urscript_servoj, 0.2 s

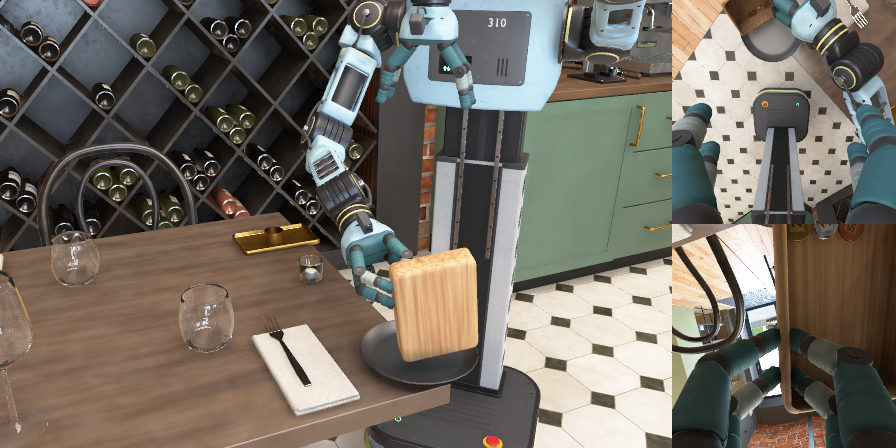R joints 31 14 -38 72 -121 26 71, 655 -6 150, 68 64 -36, -60 77 22, 0, tips 19 -8 130, 19 8 131, -19 7 130, -19 -8 130. L joints 117 8 -98 73 -64 94 -25, 474 -17 401, 0 0 -100, 0 -100 0, 112, tips 19 66 131, 19 -66 131, -19 -66 131, -19 66 131. Torso joints 731. Camera 1446 210 582, -87 -34 -37, -36 93 0
servoj([0.5492, 0.2357, -0.6568, 1.2532, -2.1154, 0.4488, 1.2397]) # right
rq_move(255) # right
set_thumb([0.019, -0.008, 0.130]) # right
set_index([0.019, 0.008, 0.131]) # right
set_middle([-0.019, 0.007, 0.130]) # right
set_ring([-0.019, -0.008, 0.130]) # right
servoj([2.0374, 0.1345, -1.7089, 1.2785, -1.1104, 1.6386, -0.4430]) # left
rq_move(0) # left
set_thumb([0.019, 0.066, 0.131]) # left
set_index([0.019, -0.066, 0.131]) # left
set_middle([-0.019, -0.066, 0.131]) # left
set_ring([-0.019, 0.066, 0.131]) # left
set_torso([0.731])

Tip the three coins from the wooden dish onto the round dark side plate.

servoj([0.4597, 0.2817, -0.6783, 1.3427, -2.1142, 0.2925, 1.1070]) # right
set_thumb([0.019, 0.017, 0.115]) # right
set_index([0.019, -0.031, 0.099]) # right
set_middle([-0.019, -0.030, 0.101]) # right
set_ring([-0.019, 0.027, 0.104]) # right
servoj([2.0377, 0.1346, -1.7091, 1.2794, -1.1109, 1.6384, -0.4424]) # left
